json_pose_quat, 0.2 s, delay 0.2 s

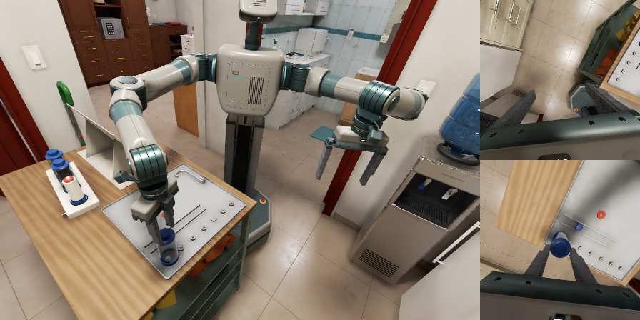R 768 -171 154, -1 0 -100, -97 24 1, 51. L 587 347 297, 0 0 -100, 0 -100 0, 128. Base. Camera 1141 53 727, -80 -4 -60, -11 99 8
{"right": {"position": [0.768, -0.171, 0.154], "rotation": [0.002, 0.618, -0.786, -0.004], "gripper": 0.051}, "left": {"position": [0.587, 0.347, 0.297], "rotation": [0.001, 1.000, 0.000, -0.001], "gripper": 0.128}, "base": [0.000, 0.000, 0.000]}

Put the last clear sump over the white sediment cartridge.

{"right": {"position": [0.768, -0.171, 0.142], "rotation": [0.002, 0.618, -0.786, -0.003]}}
